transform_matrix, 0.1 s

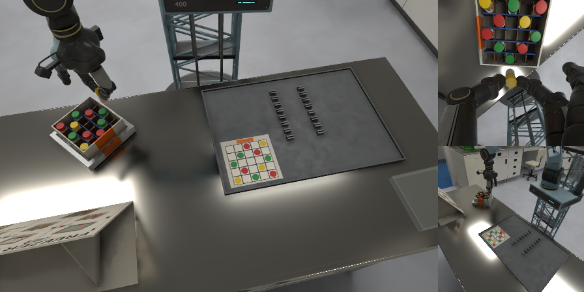R 499 -262 1008, -2 -2 -100, -63 -77 2, 14, tips 0 -20 175, 30 94 176, 0 17 178, -30 95 177. Camera 1022 30 1583, -51 2 -86, 4 100 0
matrix: 0.773 -0.634 -0.017 0.499 -0.635 -0.773 -0.015 -0.262 -0.004 0.023 -1.000 1.008; gripper: 0.014; thumb: 0.000 -0.020 0.175; index: 0.030 0.094 0.176; middle: 0.000 0.017 0.178; ring: -0.030 0.095 0.177

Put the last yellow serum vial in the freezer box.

matrix: 0.773 -0.635 -0.018 0.492 -0.635 -0.772 -0.025 -0.298 0.001 0.031 -1.000 1.004; gripper: 0.000; thumb: 0.000 -0.007 0.170; index: 0.030 0.095 0.176; middle: 0.000 -0.003 0.169; ring: -0.030 0.094 0.177
